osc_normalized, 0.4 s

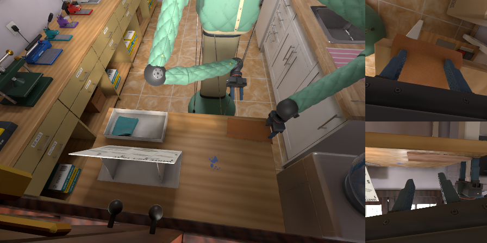R 484 94 77, 90 9 -42, -20 95 -23, 45. L 653 277 14, 0 -1 -100, 100 4 0, 70. Base. Camera 1157 -110 868, -52 -11 -85, -12 99 -5

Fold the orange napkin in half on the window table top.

[0.000, 0.025, -0.006, -0.047, -0.016, 0.007, 0.19, 0.000, 0.007, 0.065, 0.000, 0.000, 0.000, -0.27, 0.000, 0.000, 0.000]
